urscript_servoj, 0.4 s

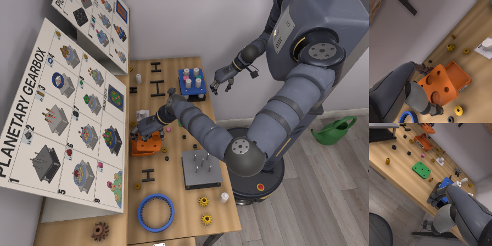R joints -9 26 -56 135 -17 -80 39, 271 -40 872, 0 0 -100, 94 35 0, 40, tips 15 19 124, 24 74 125, 6 74 125, -10 40 66, -22 40 59. L joints 70 54 -97 104 30 -63 75, 560 284 912, 0 14 -99, -99 -12 -2, 86, tips 14 3 124, 24 -99 125, 7 -99 125, -10 -42 56, -22 -41 51. Torso joints 788. Base. Camera 399 740 1710, 3 -56 -83, -99 -10 3
servoj([-0.1568, 0.4472, -0.9747, 2.3605, -0.2965, -1.3991, 0.6887]) # right
rq_move(149) # right
set_thumb([0.015, 0.019, 0.124]) # right
set_index([0.024, 0.074, 0.125]) # right
set_middle([0.006, 0.074, 0.125]) # right
set_ring([-0.010, 0.040, 0.066]) # right
set_little([-0.022, 0.040, 0.059]) # right
servoj([1.2186, 0.9444, -1.6939, 1.8116, 0.5309, -1.0948, 1.3060]) # left
rq_move(26) # left
set_thumb([0.014, 0.003, 0.124]) # left
set_index([0.024, -0.099, 0.125]) # left
set_middle([0.007, -0.099, 0.125]) # left
set_ring([-0.010, -0.042, 0.056]) # left
set_little([-0.022, -0.041, 0.051]) # left
set_torso([0.788])
set_base([0.000, 0.000, 0.0000])

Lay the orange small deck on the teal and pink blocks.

servoj([-0.1573, 0.4475, -0.9750, 2.3610, -0.2975, -1.3984, 0.6891]) # right
servoj([1.2178, 0.7401, -1.6771, 1.9544, 0.5109, -1.4190, 1.5006]) # left
rq_move(64) # left
set_thumb([0.016, -0.024, 0.125]) # left
set_index([0.023, -0.085, 0.126]) # left
set_middle([0.006, -0.086, 0.125]) # left
set_ring([-0.010, -0.043, 0.056]) # left
set_little([-0.021, -0.040, 0.052]) # left
set_base([0.000, 0.000, 0.0005])
